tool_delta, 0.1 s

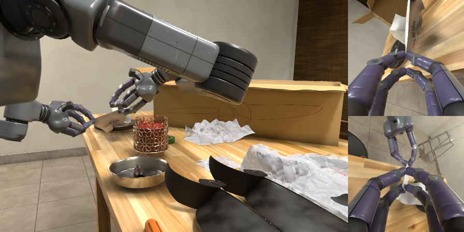R -208 156 1057, -80 56 21, -23 -61 76, 0, tips 22 -6 176, 22 7 178, -22 5 175, -22 -9 179. L -338 229 1088, 54 34 77, 27 80 -54, 0, tips 23 6 176, 22 -8 177, -22 -5 177, -22 7 177. Camera 296, 0 18 98, 100 0 0

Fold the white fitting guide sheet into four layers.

R500501496500498500501t500527485i500460474m500465478r500541472 L497501501500499500500t500475486i500538476m500538475r500464478
